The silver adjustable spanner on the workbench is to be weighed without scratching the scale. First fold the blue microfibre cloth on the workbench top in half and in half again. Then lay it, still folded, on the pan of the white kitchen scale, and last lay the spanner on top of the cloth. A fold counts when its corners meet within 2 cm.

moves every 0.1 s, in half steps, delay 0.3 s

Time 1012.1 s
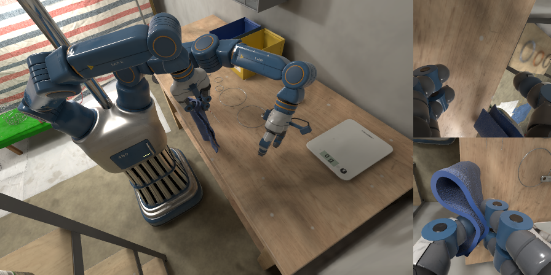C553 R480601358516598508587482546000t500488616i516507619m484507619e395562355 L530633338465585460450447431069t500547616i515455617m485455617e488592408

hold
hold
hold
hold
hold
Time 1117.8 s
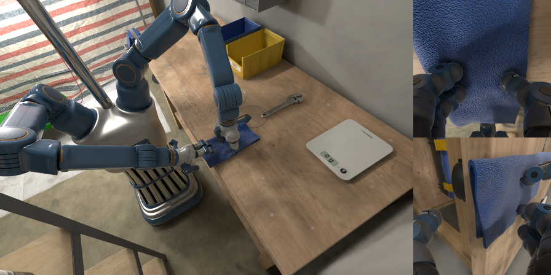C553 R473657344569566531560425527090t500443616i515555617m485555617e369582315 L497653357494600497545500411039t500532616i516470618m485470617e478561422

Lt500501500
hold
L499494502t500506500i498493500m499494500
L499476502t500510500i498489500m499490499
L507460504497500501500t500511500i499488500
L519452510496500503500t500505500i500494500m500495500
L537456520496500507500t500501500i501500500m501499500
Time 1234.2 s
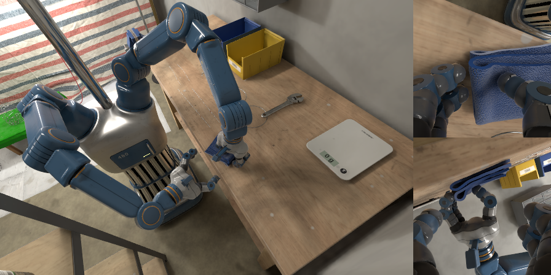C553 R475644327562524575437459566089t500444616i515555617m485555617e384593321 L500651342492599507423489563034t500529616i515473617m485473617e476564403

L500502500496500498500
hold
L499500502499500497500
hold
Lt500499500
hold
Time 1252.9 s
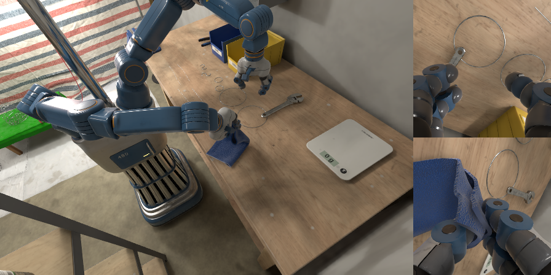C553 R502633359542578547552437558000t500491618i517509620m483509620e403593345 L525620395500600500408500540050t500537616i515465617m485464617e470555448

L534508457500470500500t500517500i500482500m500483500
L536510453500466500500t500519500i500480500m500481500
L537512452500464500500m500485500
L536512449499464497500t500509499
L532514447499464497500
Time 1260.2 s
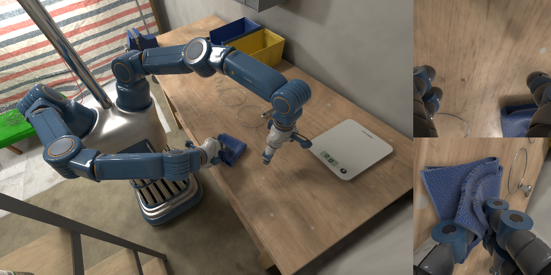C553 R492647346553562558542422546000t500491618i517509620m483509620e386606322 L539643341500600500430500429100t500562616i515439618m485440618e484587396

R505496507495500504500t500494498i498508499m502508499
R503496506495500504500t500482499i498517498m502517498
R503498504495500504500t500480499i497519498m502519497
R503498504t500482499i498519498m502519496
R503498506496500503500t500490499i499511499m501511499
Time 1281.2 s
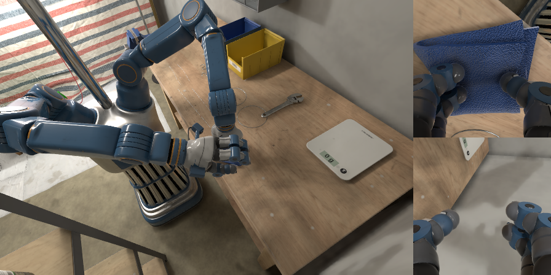C553 R502599306591541498541409498050t500463616i515535617m485536617e376572323 L499651351502600499408503538038t500532616i515472617m485471617e483570423

L508504502500466500500
L506504501501466498500
L504502500501466498500
L502502501500466500500t500499500
L502504501500468500500i499498501
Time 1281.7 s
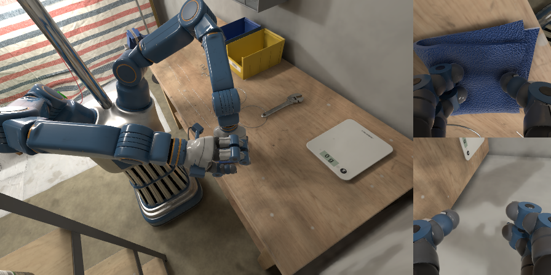C553 R502599306591541498541409498050t500463616i515535617m485536617e376572323 L501651351503600500400503509038t500532616i515471617m485471618e483569421

L502504501500468500500
L502502501500466500500
L501502503500466500500i500499501m499499500
L499502502500466500500t500501501
L500502500500466500500
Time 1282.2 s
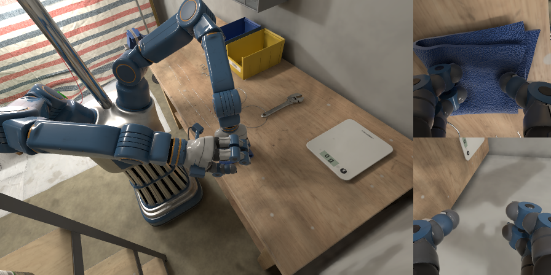C553 R502599306591541498541409498050t500463616i515535617m485536617e376572323 L502651351503600501402503478038t500530616i515470617m485470618e482568420

L500504500500466500500t500502501
L499504502500466500500
L499502502500466500500t500502500
L502502501500466500500
L502502501500466500500
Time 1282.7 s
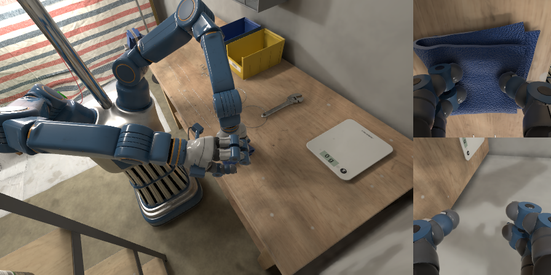C553 R502599306591541498541409498050t500463616i515535617m485536617e376572323 L502651351503600501414503449037t500530616i515470617m485470618e481566419

L500504500500468500500i499499501
L499504502500468500500m499500500
L499502502500466500500t500502501
L500504500500466500500
L500504500500466500500
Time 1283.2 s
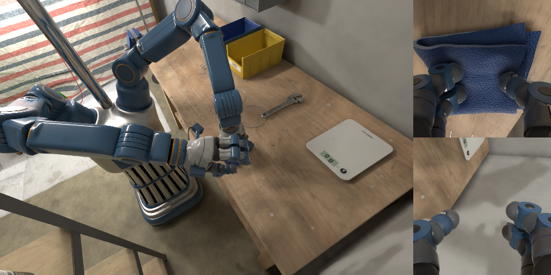C553 R502599306591541498541409498050t500463616i515535617m485536617e376572323 L502651351502600502433503426038t500531616i515470618m485470618e480565417

L499504502500466500500i500499500
L497504501500466500500t500502500
L497504501502466501500
L496504500502466501500
L491504500500468500500m499500500
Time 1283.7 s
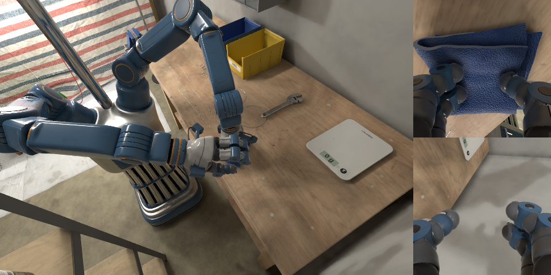C553 R502599306591541498541409498050t500463616i515535617m485536617e376572323 L502651351502600502459503409038t500531616i515471618m485470617e479564416

L488502498500468500500
L486502497500466500500i500498501
L484504496499466502500
L481504497499466502500
L480502499500466500500t500503501
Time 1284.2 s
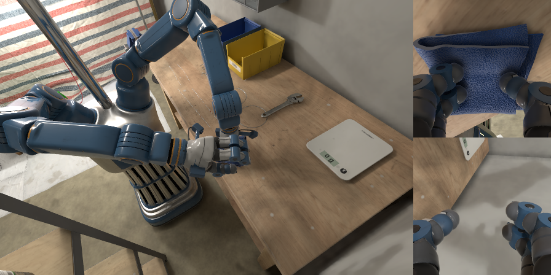C553 R502599306591541498541409498050t500463616i515535617m485536617e376572323 L500651350501600503488503401037t500531615i515471617m485470617e478562414

L479502498500468500500i499498500
L478504495500468500500
L480504496502470501500t500502501
L481504497501474503500
L488504498499482502500
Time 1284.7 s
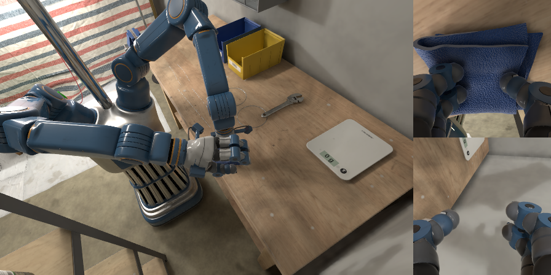C553 R502599306591541498541409498050t500463616i515535617m485536617e376572323 L495651349500600503519503402038t500531616i515471618m485471617e476559413

hold
L496504500
Lt500501501
Li499497501
L497498501t500505501i499493501m499495501
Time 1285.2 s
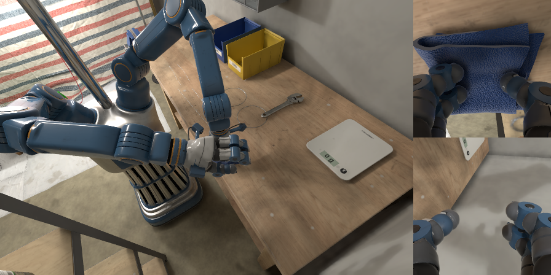C553 R502599306591541498541409498050t500463616i515535617m485536617e376572323 L493651349499600502535503406038t500532616i515471617m485471617e475558412

L497484501t500512500i499487500m499488500
L497468501t500519499i500481499m499481499
L497460501503508499500t500518499i500483499
L496462500504518497500t500508499i501493500m501492500
L495474497505526496500t500500499i501500500m501499500
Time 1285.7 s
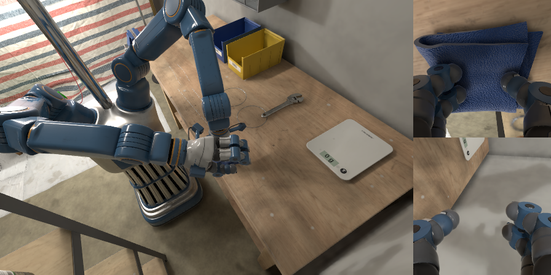C553 R502599306591541498541409498050t500463616i515535617m485536617e376572323 L492649349499600503535503406049t500537617i515464618m484466617e474556413

L492484498507530495500t500496500
L492490498508534493500i500503500
L490490497506536492500
L490490497507536495500
L491492500507534495500
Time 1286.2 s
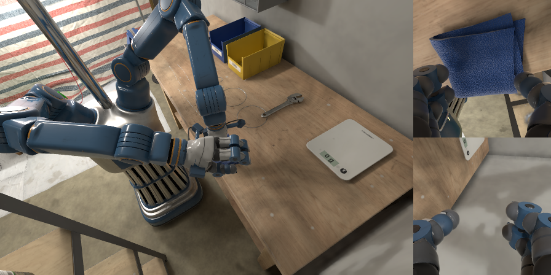C553 R502599306591541498541409498050t500463616i515535617m485536617e376572323 L491642348504600507514507401068t500546616i515455617m485456617e472554412

L492494498508534493500
L492492498508536493500
L489490499505536494500m500501500
L489490499505534494500
L492492498508534493500
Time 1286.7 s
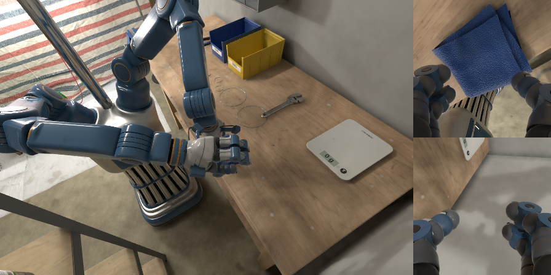C553 R502599306591541498541409498050t500463616i515535617m485536617e376572323 L488639347513599511482514403066t500545616i515456617m485456617e470553410

L492494498508534493500
L492496498511534492500
L489500499512534490500
L489504499513532489500
L490506497515530488500
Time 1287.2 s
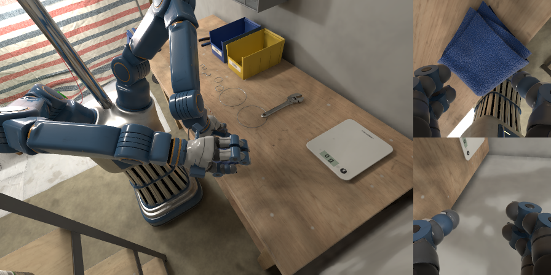C553 R502599306591541498541409498050t500463616i515535617m485536617e376572323 L486637347523597512452522415065t500545616i515456617m485457617e469551409

L490510497518528487500
L492514498519526485500
L491518500519524481500
L489520499520522479500
L489520499522522480500e502526458
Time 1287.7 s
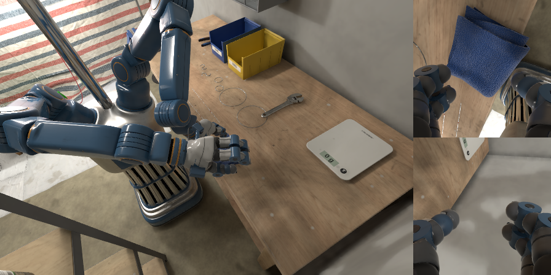C553 R502599306591541498541409498050t500463616i515535617m485536617e376572323 L484639346538591518434540437065t500545616i515456617m485457617e468552403

L492520498521522482500
L491524500521520482500
L491526500519518481500
L494534499515516485500
L499538502511510492500
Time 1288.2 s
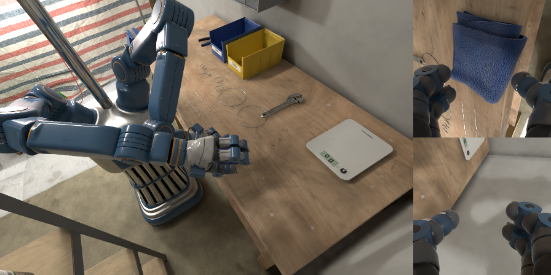C553 R502599306591541498541409498050t500463616i515535617m485536617e376572323 L481645346558578524432562462065t500545616i515456617m485457617e468558392

L501536503505504496500
L501528503501502498500
L499516502
hold
hold
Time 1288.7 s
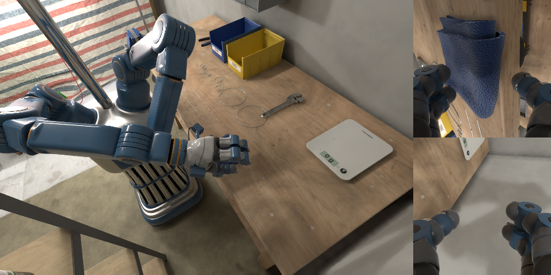C553 R502599306591541498541409498050t500463616i515535617m485536617e376572323 L480654346567569525435572475065t500545616i515456617m485457617e468565384

hold
hold
hold
L501498503
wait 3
L500506500
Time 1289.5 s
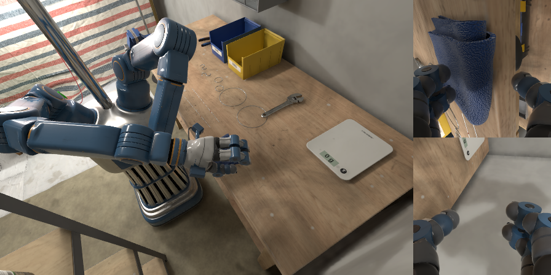C553 R502599306591541498541409498050t500463616i515535617m485536617e376572323 L480656346567569525435572475065t500545616i515456617m485457617e468565384

L500514500
L499516502
L499516502
L500514500
L500510500
L500506500
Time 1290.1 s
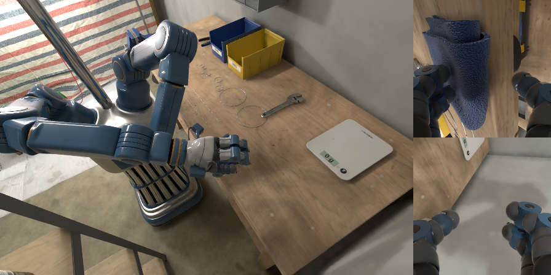C553 R502599306591541498541409498050t500463616i515535617m485536617e376572323 L481658346567569525435572475065t500545616i515456617m485457617e469568383

L500506500
hold
Li501502500
Lm500502501
Li501503500
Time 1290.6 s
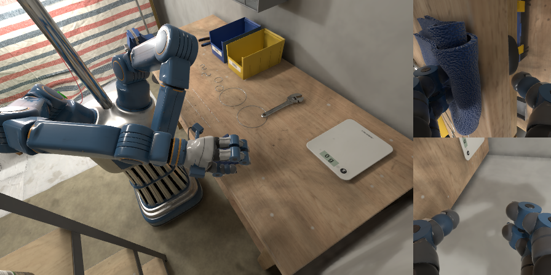C553 R502599306591541498541409498050t500463616i515535617m485536617e376572323 L480660346568569525435572476066t500545616i515455617m485456617e469569382

Li501502500
L499502502500500500500t500494500i500507500m500506500
L497500501501500498500t500488500i500512500m500512500
L497500501502500496500t500488500
L496500500502500496500t500488500i500512500m500509500
L494500499502500496500t500488500i500499500m500498499
L494500499502500496500t500488500
L496500500502500496500i500500499m500500499
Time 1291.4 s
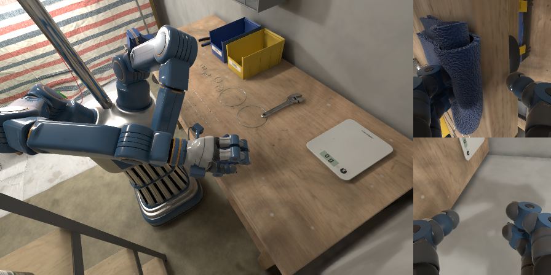C553 R502599306591541498541409498050t500463616i515535617m485536617e376572323 L480660346570567526438575476052t500535616i515461618m485460618e468569380

L498498499502500496500t500498498i500508499m500508499
L498496499502500496500t500499498i500509499m500509499
L497496501500500496500t500499498i500509499m500509499
L496496500501500494500
L496496500503500495500t500498499i500506499m500505499
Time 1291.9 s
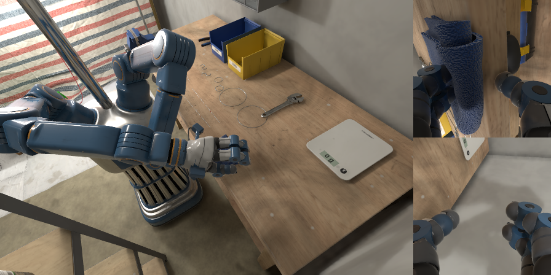C553 R502599306591541498541409498050t500463616i515535617m485536617e376572323 L479659345572564527440577478042t500526616i515461618m485461617e466570378

L496496500502500496500t500499501i500502500m500502500
L496496500502500496500t500497501i500507500m500506500
L496496500503500495500i500511500m500511500
L495496497503500495500t500496500i500512500m500511500
L495496497501500494500t500495500i500513500m500512500
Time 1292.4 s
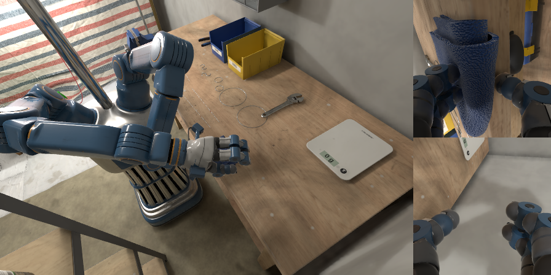C553 R502599306591541498541409498050t500463616i515535617m485536617e376572323 L478658345575560528444580479035t500524615i515467617m485466617e465570376

L496496500t500498500i500506499m500508500
L496496500502500496500t500493497i500506497m500505498
L494498499503500495500t500488494i500511494m500510495
L496498500t500486492i500512494m500511494
Lt500489494
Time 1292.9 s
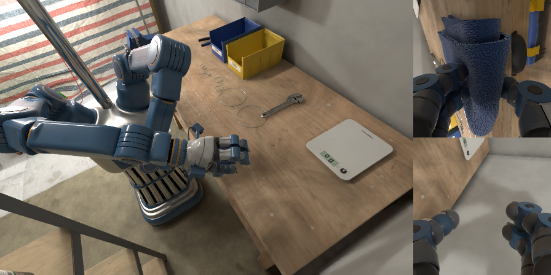C553 R502599306591541498541409498050t500463616i515535617m485536617e376572323 L477657345578556529448583480020t500520616i515477618m485476618e463571374

Lt500494497
L498502499
Lt500498500i500505498m499504499
L500494500500500504500
L502484501496500512500
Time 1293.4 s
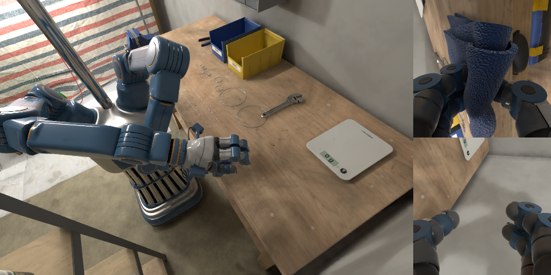C553 R502599306591541498541409498050t500463616i515535617m485536617e376572323 L476657345579554530450584481005t500510611i515482616m486482615e463571373

L505474503493500517500t500496498i501507497m500506497
L509464505491500522500t500495497i501507497
L514460507490500527500i500508497m500506497
L519462510490500531500t500494497i500508496m500506497
L524462510489500533500t500494496m499507497
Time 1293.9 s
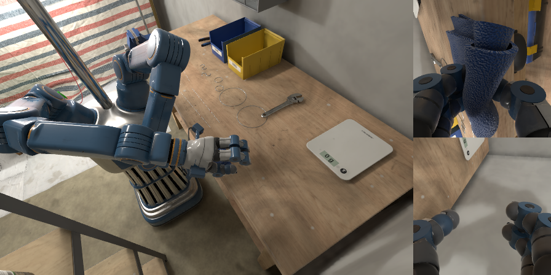C553 R502599306591541498541409498050t500463616i515535617m485536617e376572323 L477653345574562528442579478005t500510612i515483616m485482616e465564381

L527462510487500534500e513462582
L527462512487500534500t500493496i500508496
L529464513488500532500
L528466510488500532500
L528470510488500532500
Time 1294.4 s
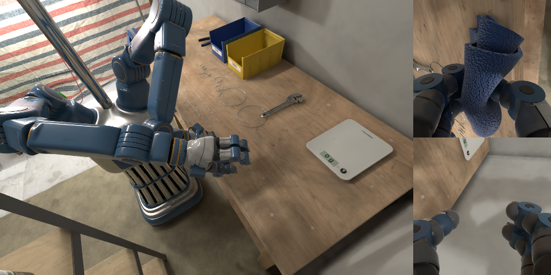C553 R502599306591541498541409498050t500463616i515535617m485536617e376572323 L483642347552583520422555471004t500510612i515484616m485483616e468553401

L530472511488500532500m500507497
L532472512488500532500i501508496
L530472511488500532500
L526476511489500530500t500492495
L520482508491500522500i500508496
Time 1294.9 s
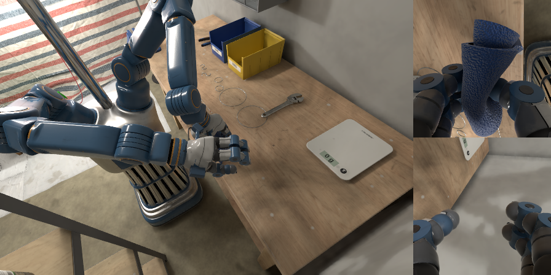C553 R502599306591541498541409498050t500463616i515535617m485536617e376572323 L491634350524597509409526466004t500510613i515484616m485483616e468549416

L515486506493500517500
L509492505497500510500
hold
Li501509496
L500498500500500500500
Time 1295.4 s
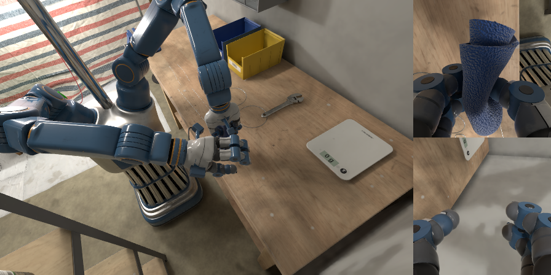C553 R502599306591541498541409498050t500463616i515535617m485536617e376572323 L497628352502600501406503465004t500511613i515484616m485484616e471551421

Lm500507496
Lt500491494
hold
hold
hold
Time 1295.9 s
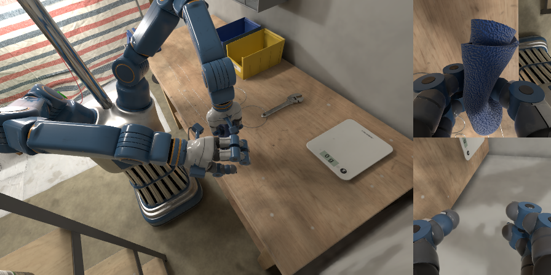C553 R502599306591541498541409498050t500463616i515535617m485536617e376572323 L498628353502600501406502465004t500511614i515485616m485484616e471551421

hold
hold
R500502500t500503500i500498500m500498500 L502500501500492500500
R500506500t500505500i500495500m500495500 L506498501500484500500
R500510500t500505500 L511498501499476502500
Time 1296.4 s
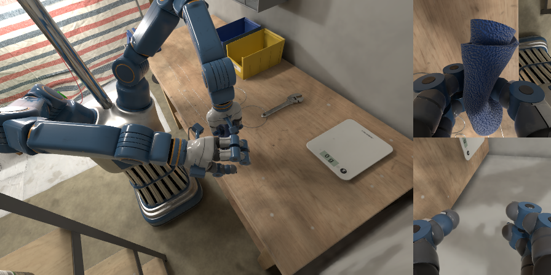C553 R502599306591541498541409498050t500463616i515535617m485536617e376572323 L498628352502600501406502465004t500511614i515485616m485484616e471551421

R499514502498500499500t500505500i500495500m500495500 L512498502499470502500
R499514502t500505500i500495500m500495500 L512496502500466500500
R500514500501502498500t500505500i500495500m500495500 L512496502500466500500
R500514500t500505500i500495500m500495500 L514496503498464499500
R502516501t500505500i500495500m500495500 L514496503498464499500
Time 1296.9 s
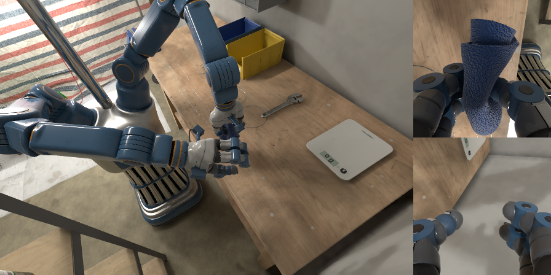C553 R502602306591540497540408499040t500468616i515531617m485531617e376573323 L500628353501600501415501447004t500511614i515485616m486484616e471551420

R502516501498500499500t500505500i500495500m500495500 L515496501500464500500
R500516500t500505500i500495500m500495500 L515496501500464500500
R499516502t500505500i500495500m500495500 L515496501500464500500
R499514502501500498500t500505500i500495500m500494500 L514496503500466500500
R500514500t500505500i500494500m500494500 L514496503500466500500
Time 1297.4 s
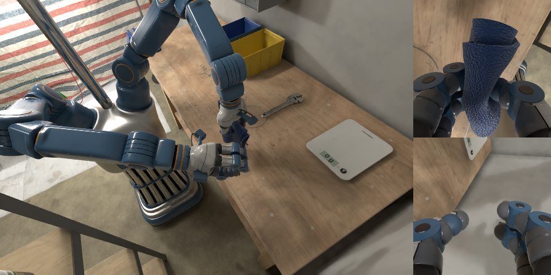C553 R502606306592539497539408499027t500475616i515524618m485525618e377575322 L504627353501600501438501421004t500511614i516485616m486483616e471551419

R500516500t500506500i500494500m500494500 L514496503500464500500
R502516501499500497500t500506500i500494500m500494500 L515498501497464501500
R501516503t500506500i500494501m500493501 L517498502497464501500
R501518503t500506499i500493502m500492502 L517496502500464500500
R500518500t500506500i500492501m500492501 L515496501500464500500
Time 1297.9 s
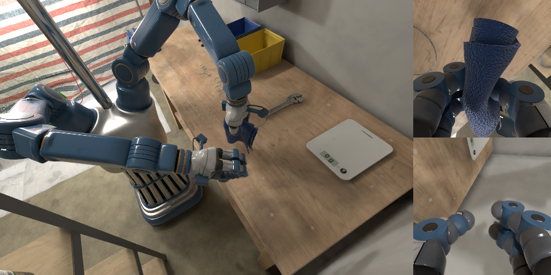C553 R502611306592538497538408498013t500482616i515518618m485518618e377577321 L508626354500600501468501405003t500511614i517485616m487483616e471551418

R500520500t500506500i500492500m500492499 L515496501500464500500
R502520501499500497500i500493498 L518496500500466500500
R502520501t500503498m500495498 L518496500500466500500
R500520500t500507495i500491496m500492496 L518496500500464500500
R500520500501500498500t500512491i500489494m500488493 L520496501500464500500i498507496
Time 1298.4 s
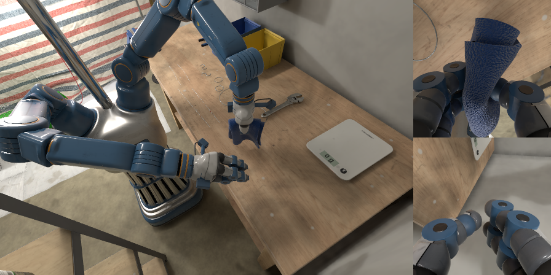C553 R503616306593537497537407499000t500490616i515510621m485510620e378580321 L513626354500600500501500400003t500510614i517486616m487483616e472553416

R500520500t500513491i500489494m500488493 L520496501500464500500
R502522501t500499502i500502501m500502501 L520498501500464500500
R501524503499500497500 L520498501500464500500
R501524503 L521496500498464499500
R500524500 L521496500499464497500
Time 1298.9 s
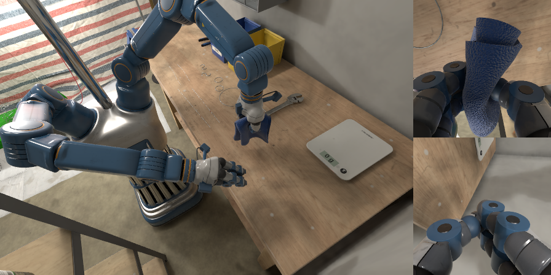C553 R503622306593536497536407498000t500495613i516503617m483503617e378584320 L518625354500600500535500406003t500510613i518486616m487483616e473554414

R500524500 L521496500500464500500
R502524501499500497500t500500499i499499500m501499500 L521496500500464500500
R502524501t500502499i499497499m501497499 L521496500500466500500
R499526502t500511492i499489494m501489494 L521496500500466500500
R500524500501500498500t500499500i499500500m501500500 L521498500500464500500
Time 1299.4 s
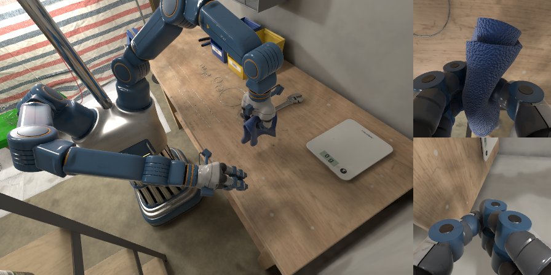C553 R503629306594534496534406499000t500493616i516506619m484506619e379588319 L524624354500600500564500423003t500510613i518486616m487483616e474557411

R502524501t500498501m501502501 L520496501500464500500
R502522501499500497500i499502501 L520496501500466500500
R500518500 L518498500500470500500
R500516500 L513498500500478500500
R500510500 L509498500501484498500
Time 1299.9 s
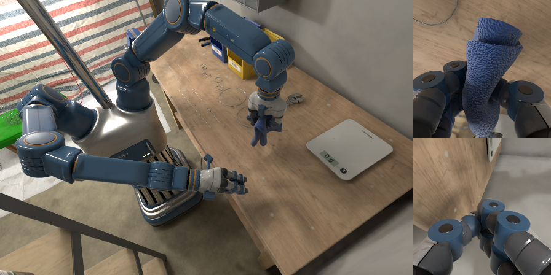C553 R504636306594533496533405499000t500493615i516505618m483505618e380594318 L530623354500600500586500449003t500510613i518486616m487483616e476560408

hold
L500498500500498500500
hold
hold
hold
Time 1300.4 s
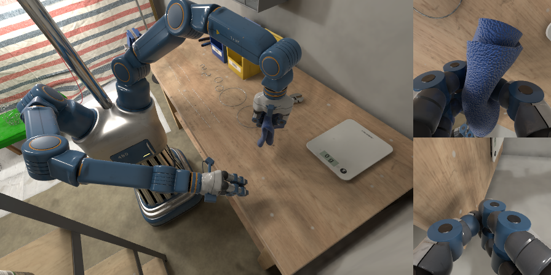C553 R504639306595532496532405499000t500492616i516505618m484506619e380596318 L533623353500600500593500463003t500510613i518486615m487483616e476562406

hold
hold
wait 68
L511500501497500494500
L523498499494500486500
L535496498492500477500
